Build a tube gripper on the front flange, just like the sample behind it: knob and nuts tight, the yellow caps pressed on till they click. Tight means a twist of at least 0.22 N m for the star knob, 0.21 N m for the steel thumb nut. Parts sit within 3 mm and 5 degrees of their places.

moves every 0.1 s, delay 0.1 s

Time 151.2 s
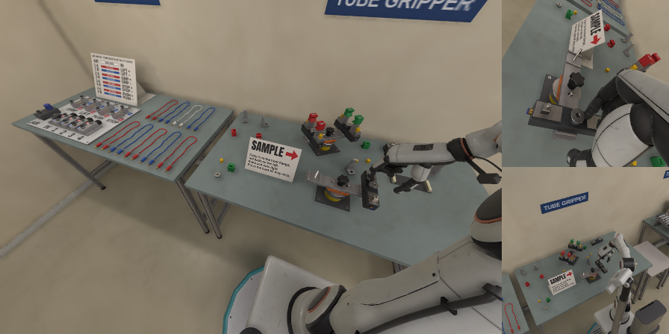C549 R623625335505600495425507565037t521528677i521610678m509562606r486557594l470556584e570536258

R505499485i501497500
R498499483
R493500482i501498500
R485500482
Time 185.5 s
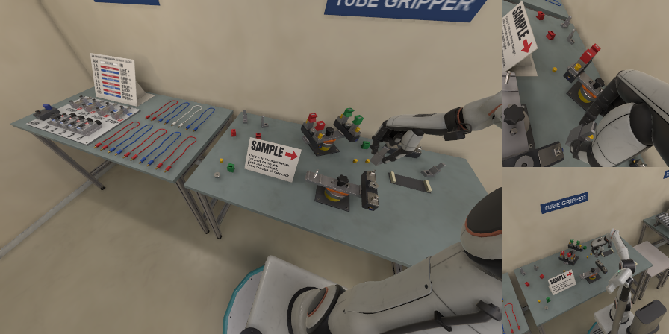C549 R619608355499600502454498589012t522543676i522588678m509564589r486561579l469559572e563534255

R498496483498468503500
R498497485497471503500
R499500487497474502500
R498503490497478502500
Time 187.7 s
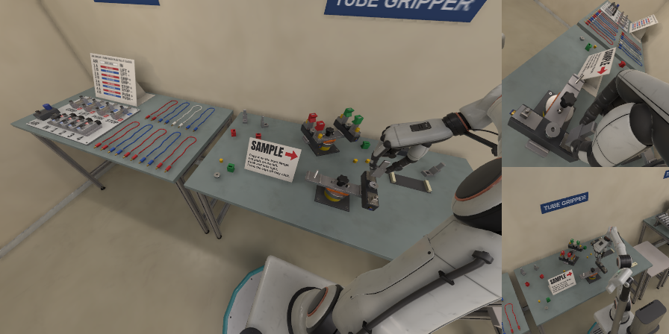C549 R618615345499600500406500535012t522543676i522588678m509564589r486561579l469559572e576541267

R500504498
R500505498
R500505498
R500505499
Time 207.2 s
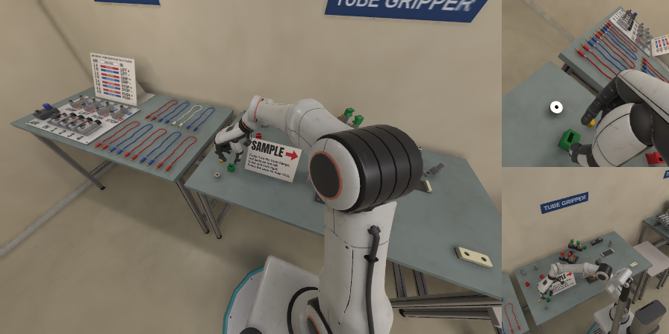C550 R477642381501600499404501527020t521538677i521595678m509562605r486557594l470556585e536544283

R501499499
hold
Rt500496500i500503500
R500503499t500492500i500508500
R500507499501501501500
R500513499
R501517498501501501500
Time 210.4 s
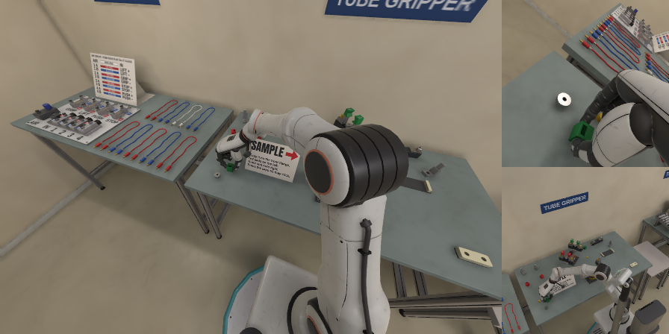C550 R476654381499600500404499529010t522545676i522591678m509562599r486557588l470557579e535545286

Rm500500496r499501496l500501497
Ri502487497m500500496r499501496l500501497
Rm500500496r499501496l500501497
Rm500501496l500501497
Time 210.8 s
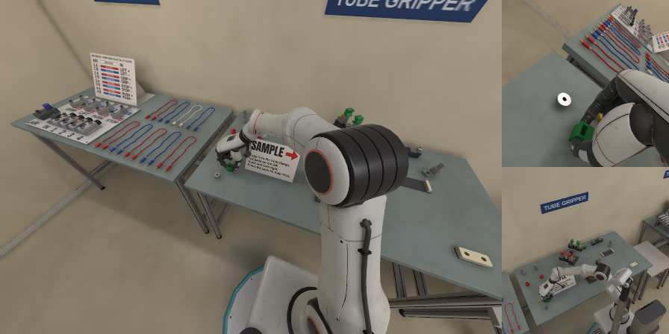C550 R476654381499600500404499529010t522545676i522591677m509562594r486558584l470558576e535545286

hold
R501498499m500501498r500502498
R501494499
R502488499500501500500
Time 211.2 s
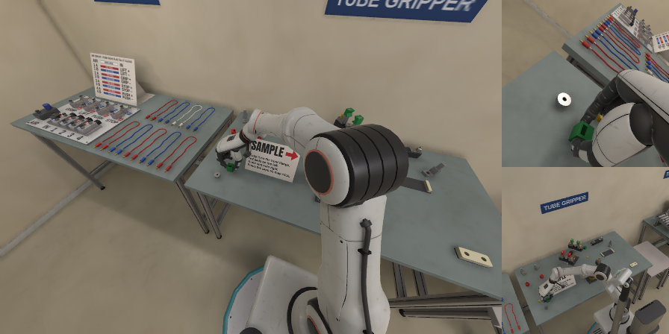C550 R476654381499600500404499529011t522545676i522591678m510563590r486559580l469559573e535545286

R507482498500504500500
R514478496500508500500
R523476493500514500500
R531476492500520500500
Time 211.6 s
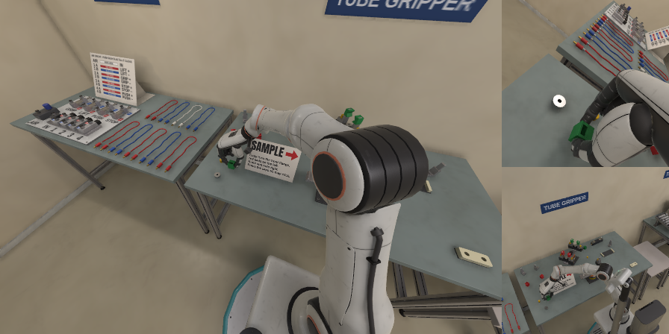C550 R478648380499600500406499533011t522545676i522591678m510564589r486560580l469559572e538542281

R538474490500524500500
R542474487500527499500
R545474486500529499500
R545475486500529499500
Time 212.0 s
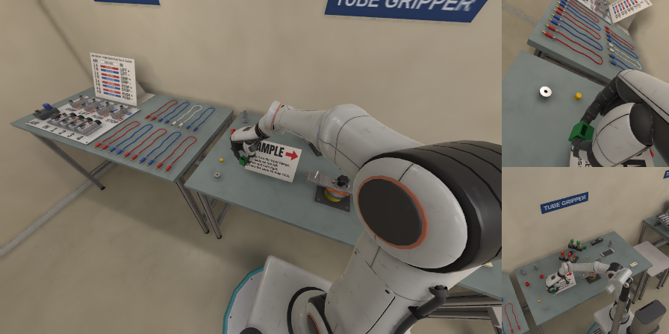C550 R493638377498600500421499561011t522545676i522591678m510564589r486560580l469559572e544535264

R544478488499529498500
R542480488499528498500
R542481489500527498500
R543480489500526498500
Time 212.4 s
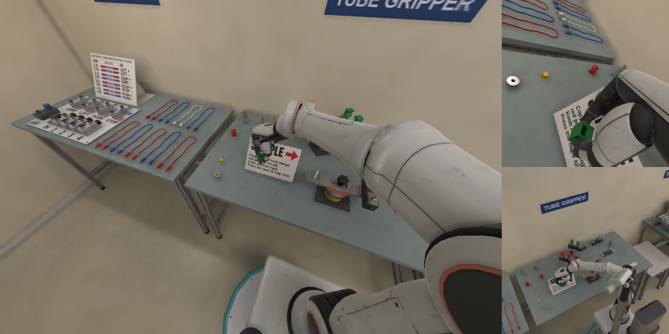C549 R512628371498600500456499590011t522545676i522591678m510564589r486560579l469559572e548532245

R545480489499527498500
R548480489499529498500
R548481489499530498500
R548482489499531497500
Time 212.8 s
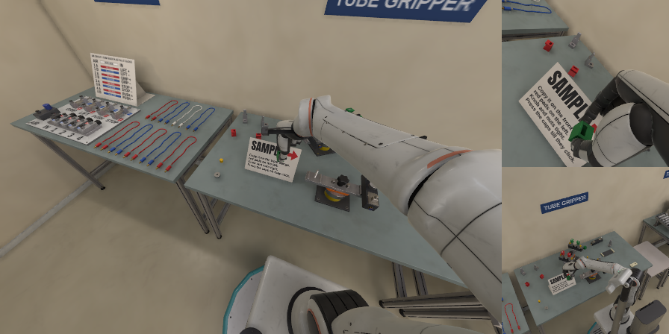C549 R533618366497600501502499600011t522545676i522591678m510564589r486560579l469559572e549532232

R548482488499531497500
R549482488499531497500
R551482487498531498500
R550484487498531498500
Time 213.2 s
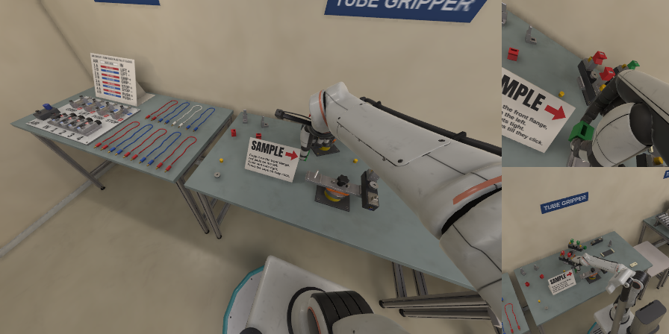C549 R554611360498600502548499588011t522545676i522591678m510564589r486560579l469559572e549533226

R550484486499531498500
R548485486498531498500
R548485486498532498500
R548486487498532498500
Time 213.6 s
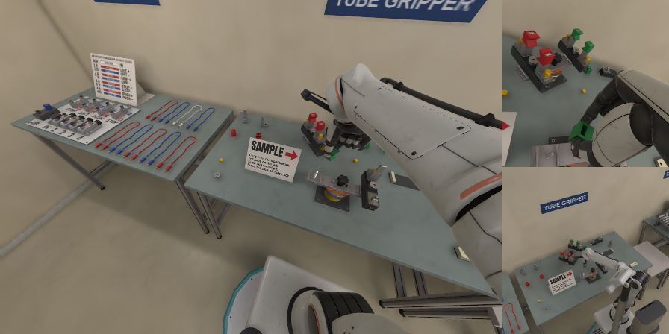C549 R573604355498600502579500561011t522545676i522591678m510564589r486560579l469559572e548533228

R548488486498532498500
R547491486498531498500
R544492488498529498500
R539494490498526499500
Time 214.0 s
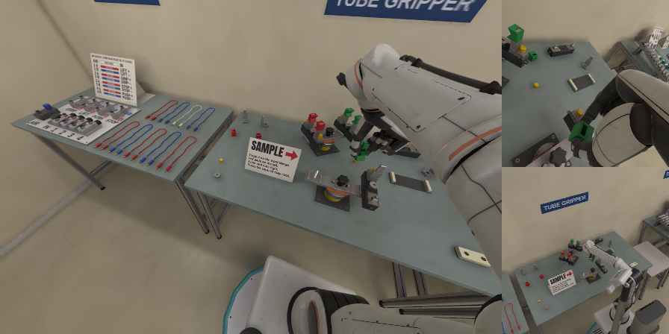C549 R596598348499600502599500511011t522545676i522591678m510564589r486560579l469559572e548532237

R535497492498523499500
R531501494498519499500
R524506496498514499500
R517509497499510499500
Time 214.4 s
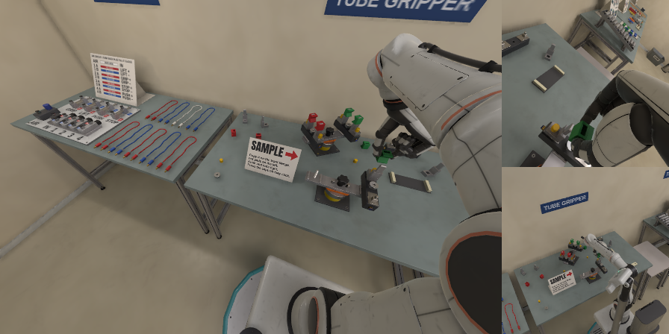C549 R610597345500600502598501479011t522545676i522591678m510564589r486560579l469559572e550532248

R509510498499505499500
R504508499
R501504500
hold
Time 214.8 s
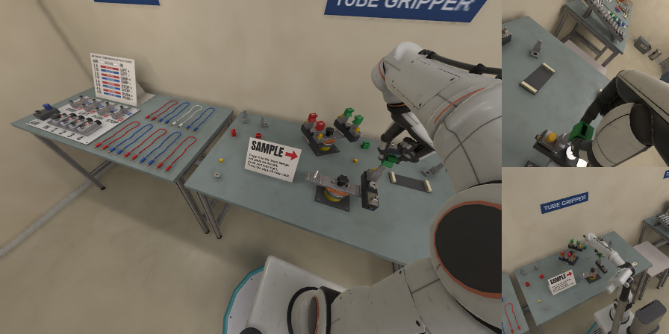C549 R616601344500600500594500467011t522545676i522591678m510564589r486560579l469559572e552533252

hold
R500500499
R499501499500501499500
R499502499
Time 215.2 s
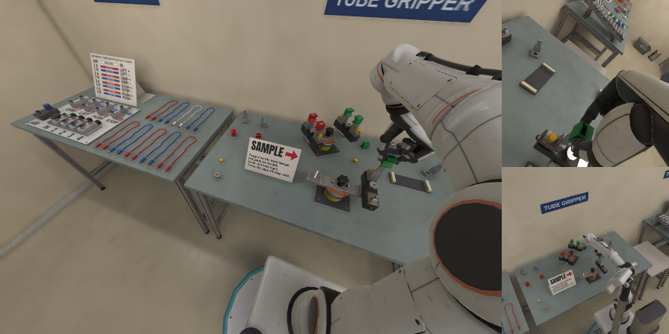C549 R616601344501600500594499467011t522545676i522591678m510564589r486560579l469559572e552533253

R499503499500501499500
R500503499
R500504499
R500505499
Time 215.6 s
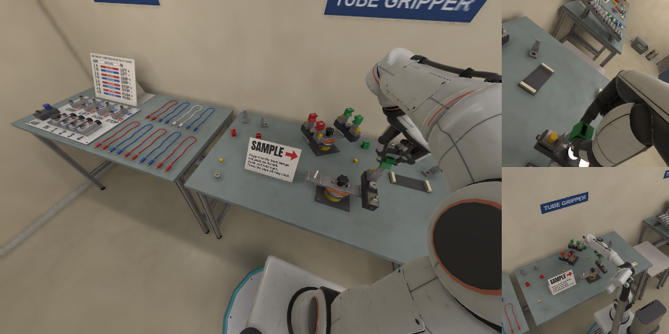C549 R616603344502600500594498466011t522545676i522591678m510564589r486560579l469559572e552533253

R500505499
R500504499
R500505499
R500505499
